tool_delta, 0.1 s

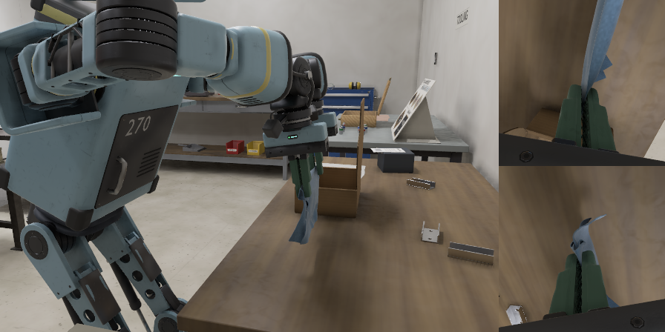R 99 222 737, 15 99 -5, -94 16 30, 3. L 148 219 891, 15 99 -5, -94 16 30, 4. Base. Camera 378, 0 23 97, 100 1 0

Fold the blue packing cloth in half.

R508530494498500500499 L508530496498500500499
